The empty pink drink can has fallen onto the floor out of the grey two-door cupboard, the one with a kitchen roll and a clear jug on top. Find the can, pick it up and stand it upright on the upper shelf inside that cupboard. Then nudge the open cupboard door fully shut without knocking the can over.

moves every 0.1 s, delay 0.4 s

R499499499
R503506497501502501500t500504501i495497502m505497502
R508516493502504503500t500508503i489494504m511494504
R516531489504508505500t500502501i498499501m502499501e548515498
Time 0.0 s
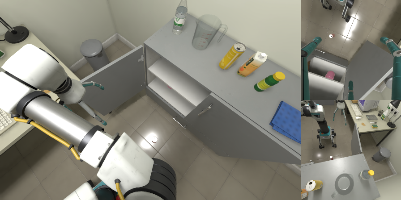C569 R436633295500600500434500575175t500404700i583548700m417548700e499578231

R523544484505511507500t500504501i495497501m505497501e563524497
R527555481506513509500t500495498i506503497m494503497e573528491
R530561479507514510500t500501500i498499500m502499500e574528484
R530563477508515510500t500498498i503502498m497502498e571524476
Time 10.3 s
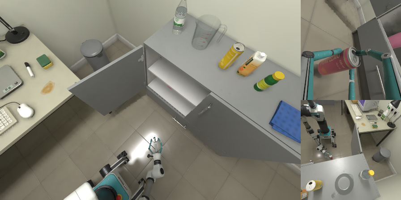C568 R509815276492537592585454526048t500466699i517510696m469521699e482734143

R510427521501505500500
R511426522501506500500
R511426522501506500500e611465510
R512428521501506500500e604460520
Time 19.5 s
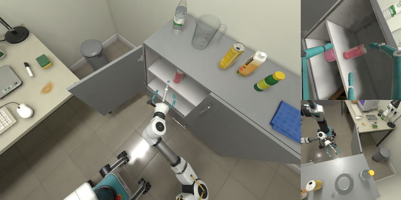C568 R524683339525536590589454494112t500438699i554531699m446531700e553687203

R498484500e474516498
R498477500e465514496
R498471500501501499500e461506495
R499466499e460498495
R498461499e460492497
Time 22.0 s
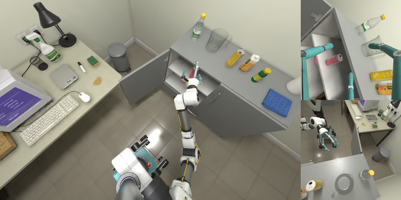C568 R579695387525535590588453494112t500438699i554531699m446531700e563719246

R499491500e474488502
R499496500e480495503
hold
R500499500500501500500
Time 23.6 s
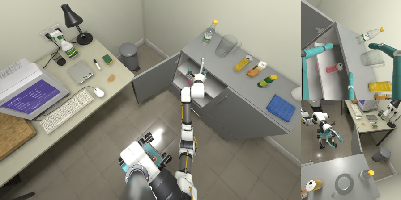C568 R589700396526536590588454494112t500438699i553531699m446531700e559722256

B500500581
B500500580
B500500576
B500500570
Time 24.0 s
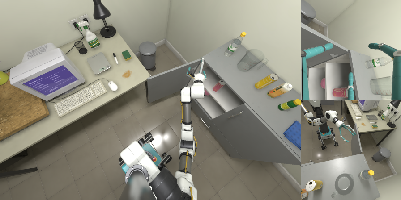C568 R589700396526536589588454494112t500438699i553531699m446531700e559722256

B500500562
B500500552
B500500541
B500500528
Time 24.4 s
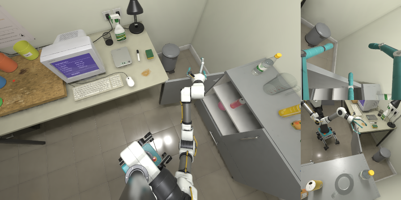C568 R590700396526537589588454493112t500438699i554531699m446531700e560722254

B500500514
hold
hold
R499501499497502502500t500502500i499499500m501500500 B500500500
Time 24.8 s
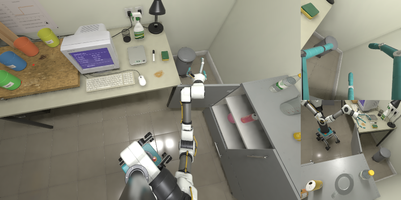C568 R590700396526537589588453493112t500438699i554531699m446531700e559722255

R498504498494504504500t500507500i494496500m506497500e504491508
R498507497489507506500t500512500i489493500m510494500e510484512
R498510496485510507500t500513500i489494500m510494500e515478515
R499511495483512509500t500512500i489494500m510494500e516472519
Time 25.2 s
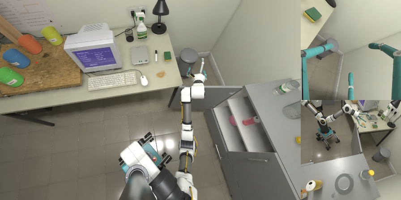C568 R590700396526537589588454493111t500438699i553531699m446531700e559722256

R498512495482512510500t500512500i489494500m510494500e515468522
R499512495481513510500t500512500i490494500m510494500e514465523
R499513495481513510500t500505500i496497500m504498500e512462524
R500516496481513510500t500505500i496497500m504498500e510461524
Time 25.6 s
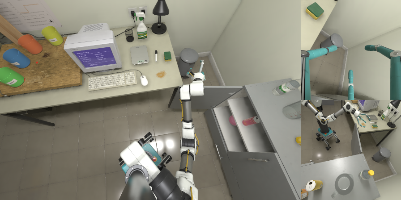C568 R590704395530550581591459491083t500453699i541524699m457525700e562717260

R499520496481512511500t500505500i496498500m504498500e508461523
R499530497481512510500i496498500e507464520
R500540498482512510500t500505500i496498500m504497500e501470518
R500550499484511509500t500505500i496498500m504497500e498474516
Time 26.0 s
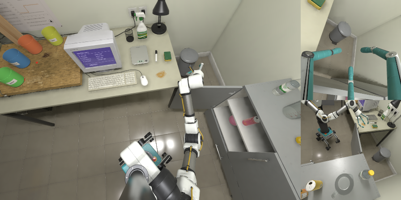C568 R590710392534568565593467485063t500463699i533519699m465520700e566706267

R499553500486510508500t500505500i496498500m505497500e494478515
R499548500488508507500t500505500i496498500m505498500e492482513
R500540500491506505500t500505500i496497500m505498500e492485512
R500525500t500505500i496497500m505498500e495490508
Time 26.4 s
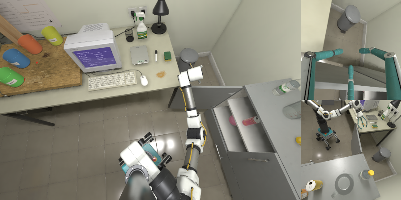C568 R590722390533583545594474479050t500471699i527516699m471516700e567696272

R500513499497502502500t500505500i496498500m504497500
Rt500505500i496498500m504497500
Rt500505500i496498500m504497500
Rt500505500i496498500m504497500
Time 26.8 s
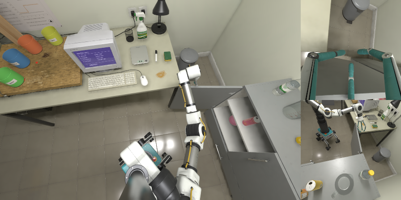C568 R590737389530589533594477475037t500477699i522513699m477514700e565691276

Rt500505500i496498500m504497500
Rt500505500i496498500m504497500
Rt500505500i496498500m504498500
R499499496t500504500i496498500m505498500
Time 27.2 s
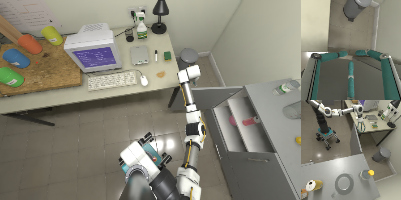C568 R590738389530590532594478474025t500484699i517510699m482510700e565691276

R498501486501500499500t500505500i496498500m505498500
R497502474501501499500t500504500i496497500m504497500
R497503463501501498500t500505500i496497500m504497500
R497502456501502498500t500504500i496497500m504497500
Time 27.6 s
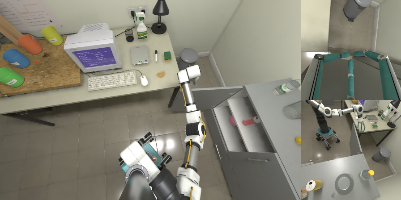C568 R590738389530590532594478474013t500490699i513508699m488507700e565691276

R497503453501502498500t500503500i496498500m505498500
R498503449502502498500i496498500m504497500e519535462
R499502447502503497500i495497500e518533459
R501502443502503497500t500503499i497498499m503497498e518532457
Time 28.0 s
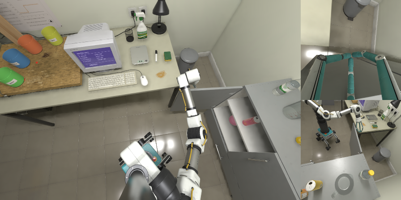C568 R590739380531589533594477473001t500495700i508504699m494504700e570700268

R504502439502503496500t500508497i492495496m509494496e517532453
R508502436502503496500t500512495i487492493m514491493e517531449
R512502434503504496500t500513495i485491493m516490493e517528446
R515501433503504496500t500513495e516525444
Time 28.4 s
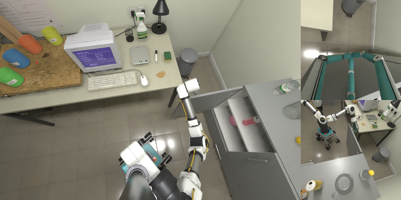C568 R590740364535587535592475470000t500495700i506504700m495504701e576712256

R519502433503504496500e516521442
R523502434502504496500e516517440
R527502436502504496500e517513439
R530502438502504495500e516509438
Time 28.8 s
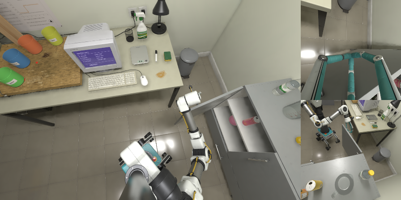C568 R593741344539584536590473466000t500496699i505503699m496503700e581721239

R534502441503504495500e516506436
R537501443503504495500e515502435
R541501445503504496500e514498434
R544501448503504496500e512494435
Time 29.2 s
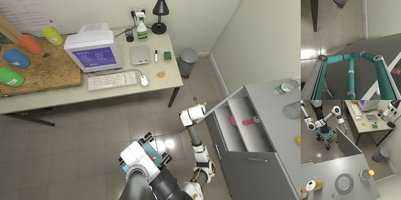C568 R602741324544581537587470461000t500496699i505503699m496503700e586726220

R547501450503504496500e511490436
R550502454503504495500e510486438
R553502457503504495500e509483441
R555502460503504495500e508481445
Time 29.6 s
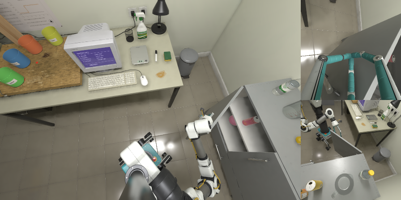C568 R614742307550578538584468457000t500496699i505503699m496503700e590726199

R556501464503504495500e507481450
R557501467503504495500e506481456
R557501472503503496500
R557500476503503496500
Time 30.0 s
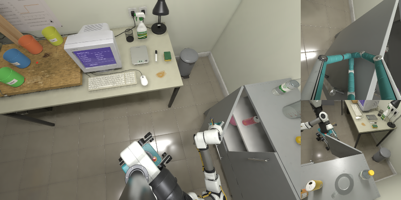C568 R631743293555574539581465452000t500496699i505503699m496503700e593722181

R555501480503503496500
R553501484503503496500e504487484
R551501487503503496500e505489489
R550501490503503496500e505491494
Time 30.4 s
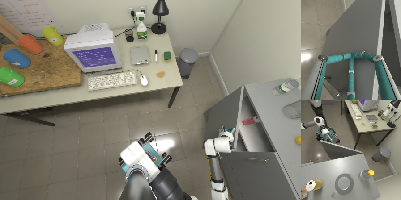C568 R649743284559570539577463448000t500496699i505503699m496503700e594716169

R550502492503504496500e504495499
R548503494503504496500
R545504496504504496500
R542500499504503496500
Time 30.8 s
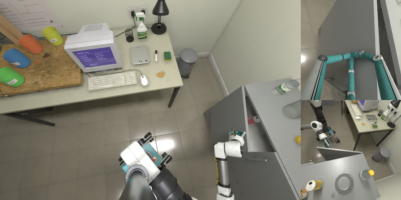C568 R667743280563567539575462445000t500496700i506501699m497503700e597712166

R537500500503502496500
R530499501502502497500
R519499500
hold
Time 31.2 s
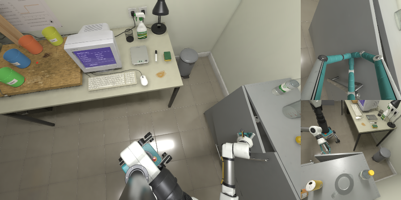C568 R682744278567564538571461441000t500496700i505502699m497504700e597712168

hold
hold
hold
R488496497
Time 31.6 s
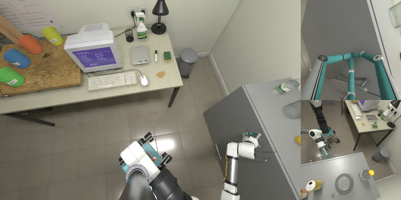C568 R689745278569562538569461439000t500496700i505502699m497504700e598712170

R475493494t500511496i488494495m512492494e496497484
R461489489t500501498i496499498m502497497
R451486486t500498500i499500500m499499499
R443484484t500491500i505503500m493502500
R438483482t500496500i502502500m497501500e488495468
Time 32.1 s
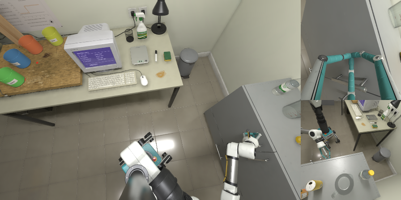C568 R688744278569562538569461439000t500496700i505502699m497504700e598712170

R436483482t500493500i506504500m493504500e488494469
R439483482t500498500i502502500m498501500e489493472
R447486485t500493500i507504500m493504500
R458488488t500489500i510505500m491505500
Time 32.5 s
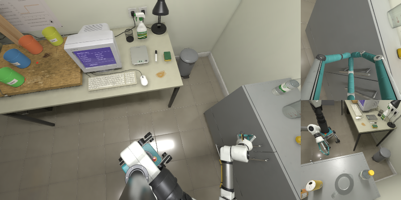C568 R671740273569561539569461439007t500489699i508505699m491505700e594712160

R473492493t500485500i514508500m486508500
Rt500483500i515509500m485509500
R494497499t500483500i515509500m485509500
Rt500483500i515509500m485509500
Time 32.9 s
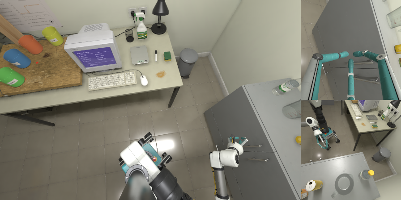C568 R654735268569561539569461439023t500482699i515509699m485509699e591710153

Rt500483500i515509500m485509500
Rt500483500i516509500m484509500
Rt500483500i516509500m484509500
Rt500483500i515509500m485509500
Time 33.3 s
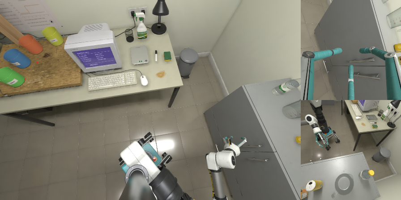C568 R651734267569562538569461439067t500459699i534520700m466520700e590710152

Rt500483500i515509500m485508500
Rt500484500i515508500m485508500
Rt500484500i515508500m485509500
Rt500484500i515508500m485509500
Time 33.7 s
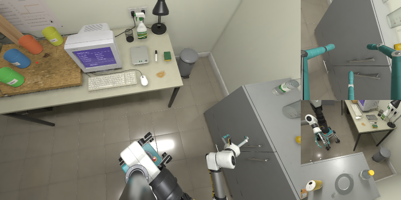C568 R651735267569562538569461439113t500437700i554531700m446532700e590710152

Rt500483500i515509500m485509500
hold
hold
hold
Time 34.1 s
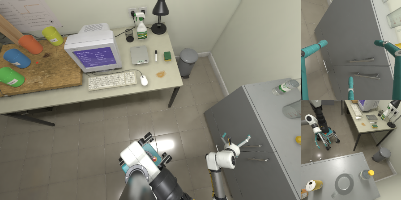C568 R651735267569562538569461439158t500414700i574543700m426543700e590710152

hold
hold
hold
hold
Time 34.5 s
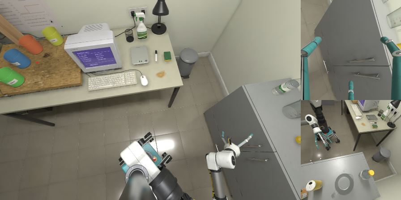C568 R651735267569562538569461439175t500403700i584549700m416549700e590710152

hold
hold
hold
hold
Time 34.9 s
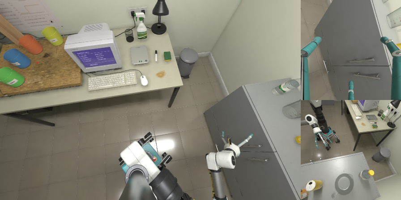C568 R651735267569562538569461439175t500403700i584549700m416549700e590710152

hold
hold
hold
hold
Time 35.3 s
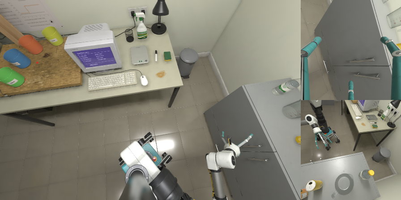C568 R651735267569562538569461439175t500403700i584549700m416549700e590710152

done
